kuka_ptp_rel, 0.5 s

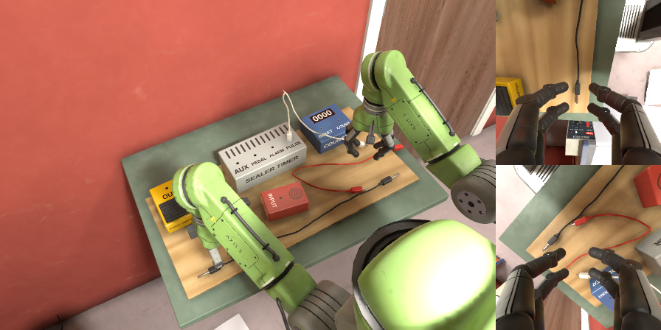R joints -8 -8 67 59 105 165 65, 499 -139 119, -2 0 -100, 68 74 -1, 33, tips 18 -26 146, 18 23 146, -18 24 146, -18 -24 146. L joints 16 -25 81 57 62 -150 46, 448 306 106, 0 0 -100, -100 0 0, 30, tips 18 23 147, 18 -23 147, -18 -22 147, -18 23 147. Torso joints 739. Base. Camera 25 379 956, 56 -23 -80, -47 -88 -8

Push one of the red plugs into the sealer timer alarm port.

R: PTP_REL {A1 6.57, A2 2.64, A3 -7.31, A4 4.41, A5 1.57, A6 0.01, A7 14.21}
R: GRIP(33.6)
R: SET_thumb({thumb_x 0.3, thumb_y -2.4, thumb_z 1.1})
R: SET_index({index_x 0.0, index_y 7.3, index_z 2.2})
R: SET_middle({middle_x 0.0, middle_y 7.2, middle_z 2.2})
R: SET_ring({ring_x 0.0, ring_y -7.2, ring_z 2.2})
L: GRIP(29.7)
